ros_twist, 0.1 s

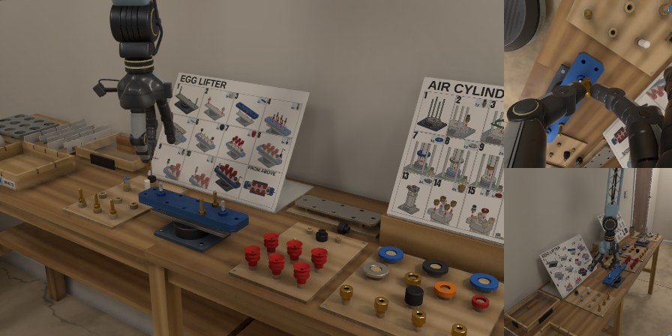R 609 116 957, 2 0 -100, 90 44 2, 3, tips 0 -14 175, 30 101 174, 0 12 178, -30 95 176. Base. Camera -279 -722 1381, 79 50 -36, 53 -85 -1

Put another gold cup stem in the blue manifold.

twist: {linear: {x: -0.033, y: -0.130, z: -0.001}, angular: {x: 0.00, y: -0.06, z: -0.66}}
gripper: {position: 0.000}
thumb: {thumb_x: 0.000, thumb_y: 0.000, thumb_z: 0.000}
index: {index_x: 0.000, index_y: 0.000, index_z: 0.000}
middle: {middle_x: 0.000, middle_y: 0.000, middle_z: 0.000}
ring: {ring_x: 0.000, ring_y: 0.000, ring_z: 0.000}
cmd_vel: {linear: {x: 0.000, y: 0.000}, angular: {z: 0.00}}
